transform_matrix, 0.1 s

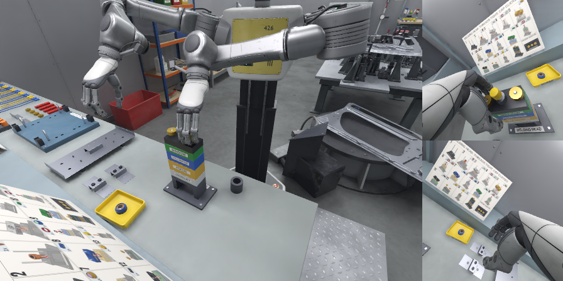R 606 -404 294, 0 0 -100, 97 -26 0, 46, tips 13 19 134, 25 82 135, 6 82 135, -11 82 132. L 609 -137 248, 0 0 -100, -100 -10 0, 61, tips 13 -14 134, 25 -90 135, 6 -94 136, -12 -89 131. Base. Camera 1070 82 570, -78 -26 -57, -30 95 -4
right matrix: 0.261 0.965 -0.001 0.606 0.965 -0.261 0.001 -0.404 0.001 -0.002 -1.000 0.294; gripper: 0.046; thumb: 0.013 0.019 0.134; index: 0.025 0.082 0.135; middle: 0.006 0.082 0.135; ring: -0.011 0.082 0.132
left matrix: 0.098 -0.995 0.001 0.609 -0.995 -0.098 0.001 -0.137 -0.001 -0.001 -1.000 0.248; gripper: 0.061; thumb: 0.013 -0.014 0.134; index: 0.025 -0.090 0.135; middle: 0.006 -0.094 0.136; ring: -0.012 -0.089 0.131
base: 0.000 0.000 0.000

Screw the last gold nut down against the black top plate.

right matrix: 0.261 0.965 0.000 0.605 0.965 -0.261 0.001 -0.404 0.001 0.000 -1.000 0.294; index: 0.025 0.081 0.135
left matrix: 0.099 -0.995 0.000 0.615 -0.995 -0.099 0.003 -0.162 -0.003 0.000 -1.000 0.248; gripper: 0.057; index: 0.025 -0.086 0.135; middle: 0.007 -0.087 0.136; ring: -0.011 -0.087 0.131
base: 0.000 0.000 -0.001
